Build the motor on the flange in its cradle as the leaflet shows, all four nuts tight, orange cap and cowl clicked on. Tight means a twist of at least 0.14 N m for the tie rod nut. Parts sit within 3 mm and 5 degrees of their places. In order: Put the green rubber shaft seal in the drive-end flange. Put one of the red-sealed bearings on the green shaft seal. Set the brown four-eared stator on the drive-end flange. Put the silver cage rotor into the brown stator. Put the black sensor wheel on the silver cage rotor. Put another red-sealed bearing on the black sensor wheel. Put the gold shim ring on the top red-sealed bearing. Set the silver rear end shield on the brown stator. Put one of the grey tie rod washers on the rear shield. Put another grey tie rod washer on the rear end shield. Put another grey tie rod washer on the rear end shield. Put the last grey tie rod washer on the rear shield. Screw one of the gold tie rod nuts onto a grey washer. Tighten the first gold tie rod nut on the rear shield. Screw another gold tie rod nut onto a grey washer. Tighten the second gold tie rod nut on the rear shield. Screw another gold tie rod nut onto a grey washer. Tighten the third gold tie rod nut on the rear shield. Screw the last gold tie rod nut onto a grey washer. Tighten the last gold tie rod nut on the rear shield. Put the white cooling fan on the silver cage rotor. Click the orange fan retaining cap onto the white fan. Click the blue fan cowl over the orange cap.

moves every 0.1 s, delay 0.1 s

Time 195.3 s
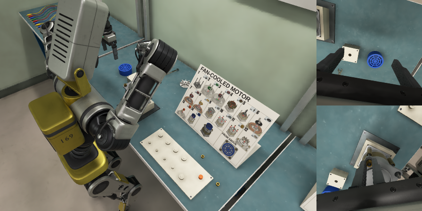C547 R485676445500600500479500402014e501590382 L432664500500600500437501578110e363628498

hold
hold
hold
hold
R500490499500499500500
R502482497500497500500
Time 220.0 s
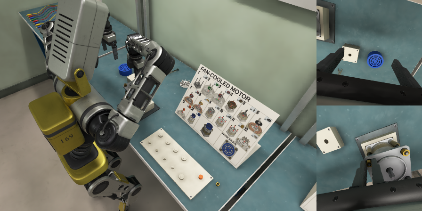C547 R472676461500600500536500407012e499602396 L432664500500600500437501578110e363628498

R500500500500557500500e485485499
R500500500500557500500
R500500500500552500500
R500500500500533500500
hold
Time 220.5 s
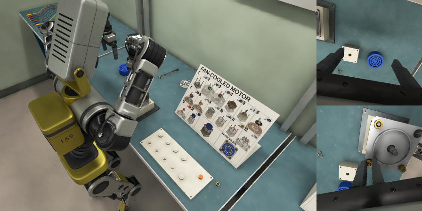C547 R472676461500600500443500418012e492596395 L432664500500600500437501578110e363628498

R501500500500502500500
hold
R500500500500500500515
R500500500500500500509
hold
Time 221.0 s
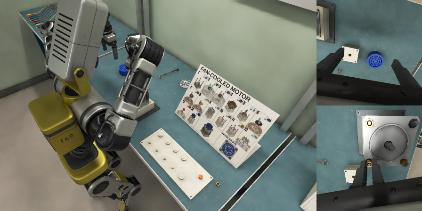C547 R473676461500600500439500421022e492596395 L432664500500600500437501578110e363628498

R500500500
R500500500500496500500
R500500500500476500500
R500500500500455500500
R500500500500446500500
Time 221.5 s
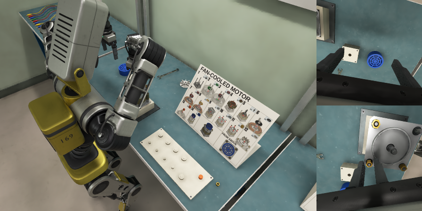C547 R472676461500600500469500405021e495598396 L432664500500600500437501578110e363628498

R500500500500444500500
R500500500500444500500
R500500500500444500500
R500500500500443499500
R500500500500443500500e507510501
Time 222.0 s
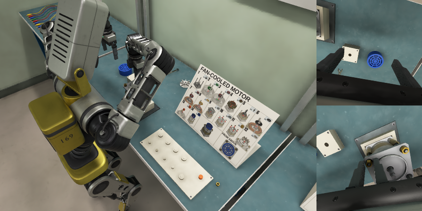C547 R473676461500600500566500425021e501605396 L432664500500600500437501578110e363628498

R500500500500444500500
R500500500500444500500
R500500500500443500500
R500500500500443500500
R500500500500444500500
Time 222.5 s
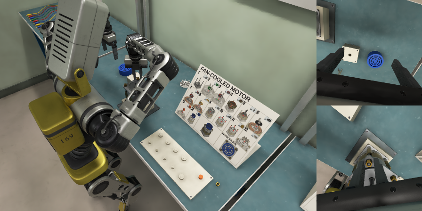C547 R473675461500600500598500520021e505612397 L432664500500600500437501578110e363628498

R500501500500444500500
R500501500500443500500
R500500500500443500500e504508501
R500500500500444500500
R500500500500444500500
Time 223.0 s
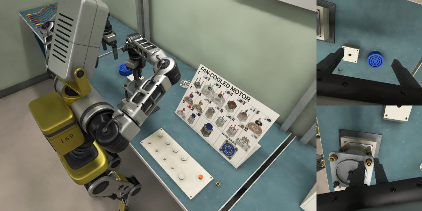C547 R473675461500600500532500595021e508617398 L432664500500600500437501578110e363628498

R500500500500443500500
R500500500500443500500
R500500500500444500500
R500500500500444500500
R500500500500443500500
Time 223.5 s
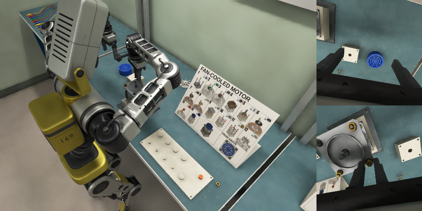C547 R473676461500600500434500575021e509622398 L432664500500600500437501578110e363628498

R500500500500445500500e500503501
R500501500500455500500
R500500500500468500500
R500500500500483500500
R500500500500494499500
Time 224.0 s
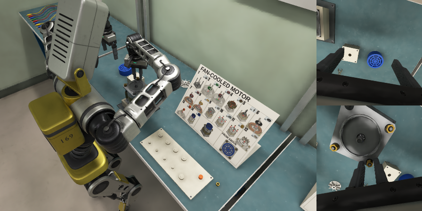C547 R473676461500600500401500514021e510624399 L432664500500600500437501578110e363628498

hold
R500500500500500500500
R500500500500500500487
hold
hold
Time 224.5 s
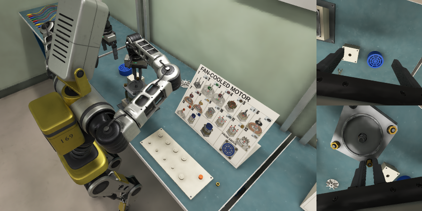C547 R472676461500600500401500513012e510624399 L432664500500600500437501578110e363628498

hold
R501500500500502500500
R501500500500512500495
R501500500500525500500
R501500500500539500500
R501500500500550500500
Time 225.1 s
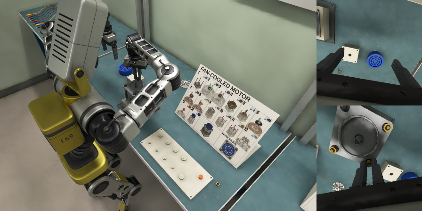C547 R472676461500600500407500537012e509623399 L432664500500600500437501578110e363628498

R501500500500556500500
R501500500500557500500
R501500500500557500500
R501500500500558500500
R501500500500558500500e497488498
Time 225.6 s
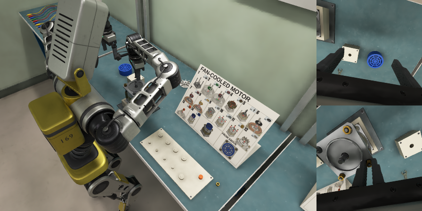C547 R472676461500600500483500598012e509620398 L432664500500600500437501578110e363628498

R501500500500557500500
R501500500500557500500
R501500500500557500500
R501500500500557500500
R501500499500557500500
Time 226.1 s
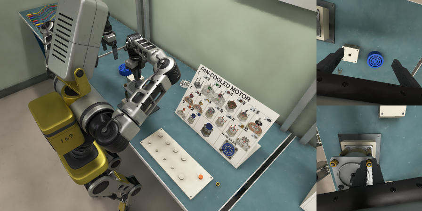C547 R472676461500600500577500564012e507615397 L432664500500600500437501578110e363628498

R501500499499557500500e493486498
R501500499499557500500
R501500499499557499500
R501500500500557499500
R501500500500558500500
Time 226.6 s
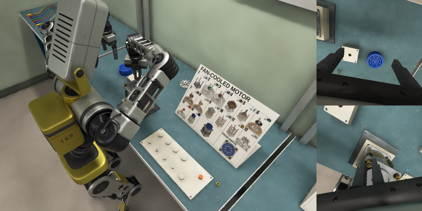C547 R472676461500600500594500466012e503608397 L432664500500600500437501578110e363628498

R501500500500558500500
R500500500500557500500
R500500500500557500500
R500500500499557500500e485485499
R500500500499556500500
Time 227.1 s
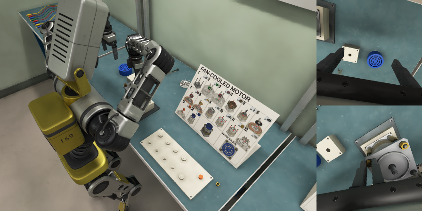C547 R473676461500600500516500401012e498601396 L432664500500600500437501578110e363628498

R500500500500556500500
R500500500500553500500
R500500500500533500500
R500500500500512500500
hold
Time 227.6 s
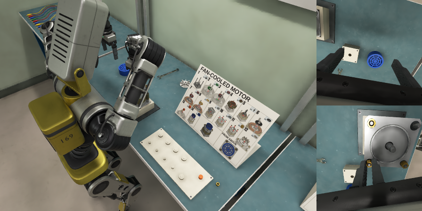C547 R472676461500600500439500420012e492597396 L432664500500600500437501578110e363628498

hold
R500500500500500500514
R500500500500500500509
hold
R500499500
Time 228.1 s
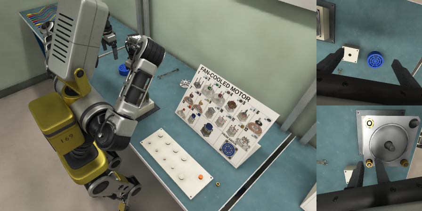C547 R472676461500600500439500421021e492597396 L432664500500600500437501578110e363628498

R500499500500496500500
R500499500500477500500
R500500500500456500500
R501500500500445499500
R501500500500443499500
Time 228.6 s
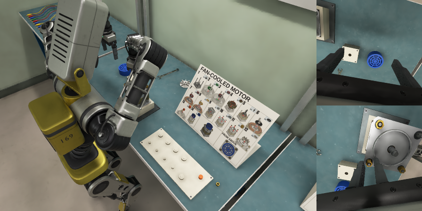C547 R473676461500600500478500402021e497600396 L432664500500600500437501578110e363628498

R500500500500444500500
R500500500500444500500
R500500500500443500500
R500500500500443500500
R500501500500444500500
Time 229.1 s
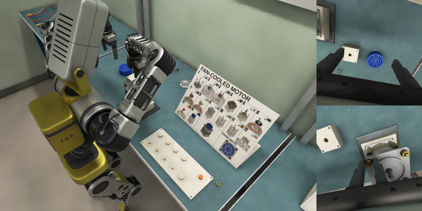C547 R473676461500600500574500433021e503607396 L432664500500600500437501578110e363628498

R500501500500444500500e506510501
R500500500500444500500
R500499500500443500500
R500500500500443500500
R500501500500444500500
